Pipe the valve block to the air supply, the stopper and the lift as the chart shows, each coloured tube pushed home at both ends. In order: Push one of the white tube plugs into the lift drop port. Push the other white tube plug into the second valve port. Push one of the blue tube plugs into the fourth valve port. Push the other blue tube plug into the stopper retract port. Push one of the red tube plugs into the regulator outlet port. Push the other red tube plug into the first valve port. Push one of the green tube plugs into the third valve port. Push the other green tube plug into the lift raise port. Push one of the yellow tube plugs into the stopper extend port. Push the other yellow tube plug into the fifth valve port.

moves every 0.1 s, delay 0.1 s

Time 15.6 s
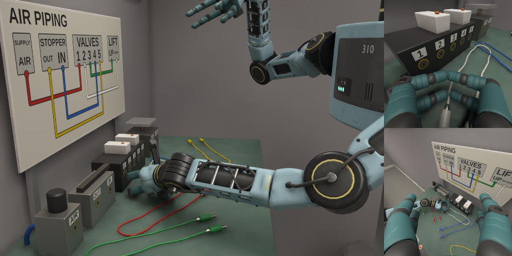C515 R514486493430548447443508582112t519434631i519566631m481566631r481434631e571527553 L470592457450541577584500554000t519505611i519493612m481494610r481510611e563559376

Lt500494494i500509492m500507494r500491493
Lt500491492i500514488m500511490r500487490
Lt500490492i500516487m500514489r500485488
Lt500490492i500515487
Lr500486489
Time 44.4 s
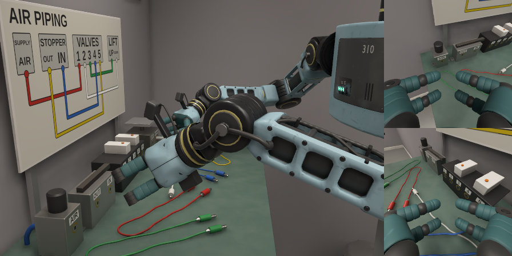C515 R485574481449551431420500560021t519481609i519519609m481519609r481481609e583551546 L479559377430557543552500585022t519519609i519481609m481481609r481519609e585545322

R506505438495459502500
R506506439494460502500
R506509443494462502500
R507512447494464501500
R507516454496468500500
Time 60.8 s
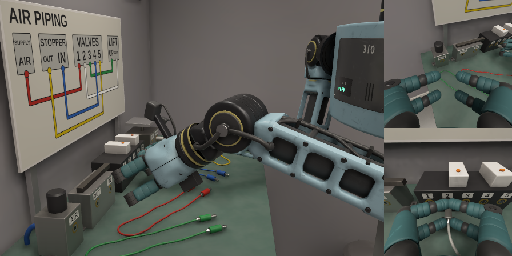C515 R467583463410541514516500599000t519496609i519506610m481510610r481491610e586578482 L479559376430557543552499585022t519519609i519481609m481481609r481519609e585545322

hold
R499499501
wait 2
R498500501t500512489i500481482m500482483r500519482
R496500502t500513488i500480480m500480481r500520480
R494500502i500480479r500521480
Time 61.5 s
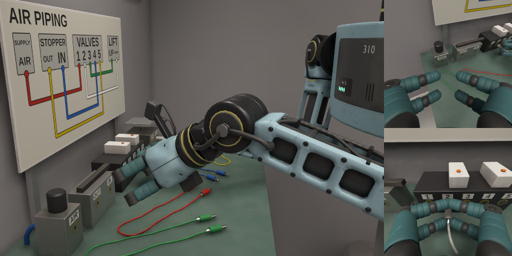C515 R466583463410541514516500599000t519497609i519506610m481510610r481491610e586578482 L479559376430557543552499585022t519519609i519481609m481481609r481519609e585545322

R493500503t500513488
R492501503
R491501503
R489501503
R488501504
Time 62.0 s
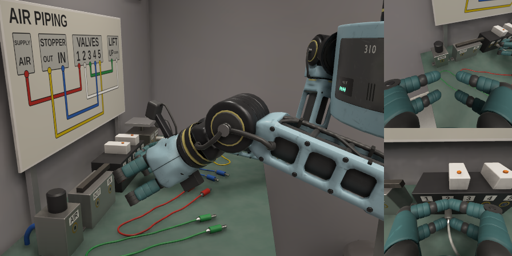C515 R465583464410541514516500599000t519497609i519506610m481510610r481491610e584577481 L480559376430557543552499585022t519519609i519481609m481481609r481519609e585545322

R488502504
hold
R497501503
R501500502
R503500502
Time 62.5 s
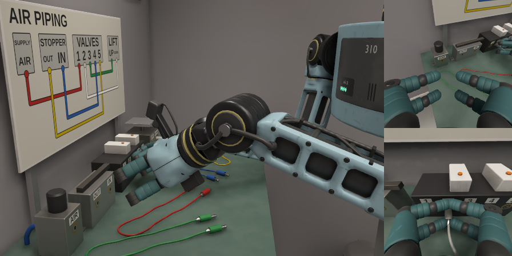C515 R463583464410541514516500599000t519497609i519506610m481510609r481491610e583577481 L479559376430557543552499585022t519519609i519481609m481481609r481519609e585545322

R504499501
R504499501
hold
hold
hold
R501499502i500480480r500520480
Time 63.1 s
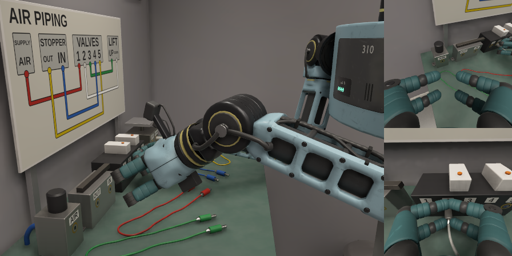C515 R464583464410541514516500599000t519497609i519506610m481510610r481491610e584577481 L479559376430557543552499585022t519519609i519481609m481481609r481519609e585545322

R499500502t500506493i500487486m500485486r500514486
Rt500494498i500501495m500498494r500501494
Rt500489500i500512499m500508499r500491499
Rt500486501i500513500m500510499r500489499
R502498501500499500500i500511502r500489501
R510490499500497500500t500494501m500505501r500495501
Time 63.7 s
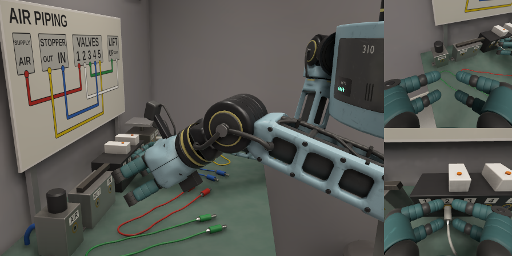C515 R463583464410541514516500599018t519483609i519517609m481518609r481482609e584577481 L479559377430557543552499585022t519519609i519481609m481481609r481519609e585545322

R519482497500493500500m500501500
R527476497500485499500e514506528
R531474498500477498500e513505544
R530478499500470498500e508502561
R528483499500466497500e502496571
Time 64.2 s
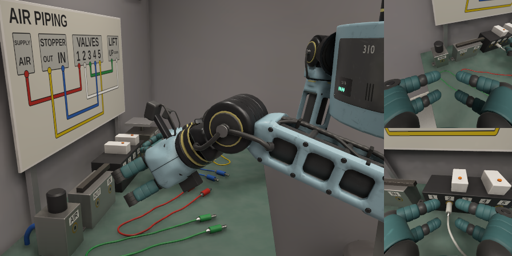C515 R472576463409542497496500600022t519481609i519519609m481519609r481481609e588579492 L479559376430557543552499585022t519519609i519481609m481481609r481519609e585545322

R525489500500463496500e497489577
R523493500501462496500e492481579
R522496502501461496500e489473578
R521497503502461496500
R521497504502461496500
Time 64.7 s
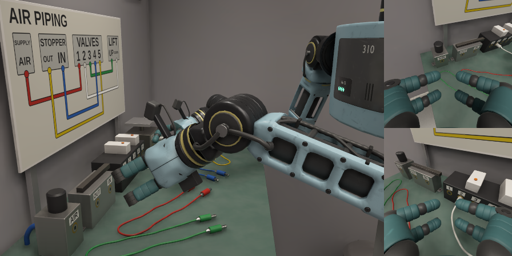C515 R481573461423547457451499587022t519481609i519519609m481519609r481481609e587573520 L479559377430557543552499585022t519519609i519481609m481481609r481519609e585545322

R521497505502461496500
R521498505502462497500
R521498506501462498500
R522499506500462499500
R522500506499462499500
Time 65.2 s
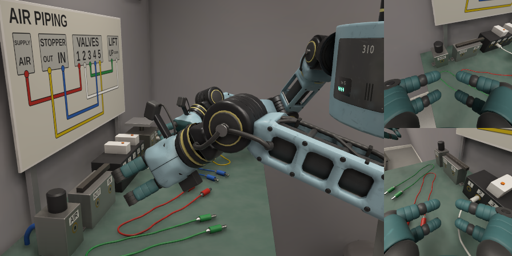C515 R489574462454551427415499553022t519481609i519519609m481519609r481481609e581560537 L479559377430557543552499585022t519519609i519481609m481481609r481519609e585545322

R522500507498461500500
R522501507497461500500
R523502507496461501500
R523503507495462501500
R523504508495462500500
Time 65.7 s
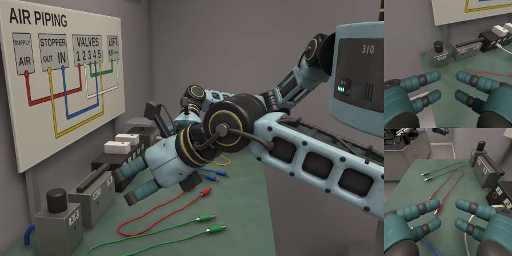C515 R499575464494549413400500506022t519481609i519519609m481519609r481481609e574558536 L479559377430557543552500585022t519519609i519481609m481481609r481519609e585545322

R523504509495462499500
R523505509495461499500
R523506508496462499500
R522508507496463498500
R521511506497465498500e467488479
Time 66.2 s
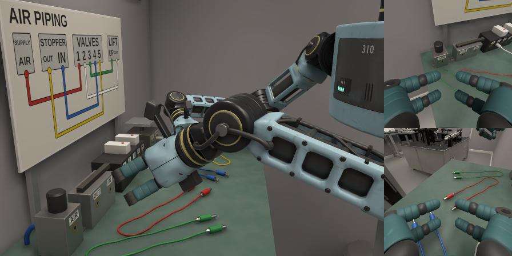C515 R508577468537543418409500459022t519481609i519519609m481519609r481481609e563556529 L479559377430557543552500585022t519519609i519481609m481481609r481519609e585545322

R519515504498469498500e470486482
R517518502499473499500e474486484
R514520499499479499500e479487486
R512519498500485500500e484490489
R508515497500491500500e489492493
